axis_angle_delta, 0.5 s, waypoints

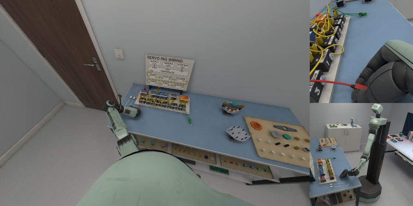R 684 66 20, 57 -38 -73, -61 -79 -6, 1, tips 19 40 149, 22 68 150, 8 53 89, -13 49 79. Base. Head -8 50. Camera 107 -10 777, 64 -9 -76, -13 -99 0

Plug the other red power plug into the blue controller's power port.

position: -0.5 -0.7 0.1; rotation: -0.11 0.47 0.88 30.3; gripper: 0.0; thumb: 0.0 0.2 -0.1; index: 0.0 -0.2 0.0; middle: 0.0 0.0 -0.3; ring: 0.0 0.0 -0.3
head: 0.1 0.0
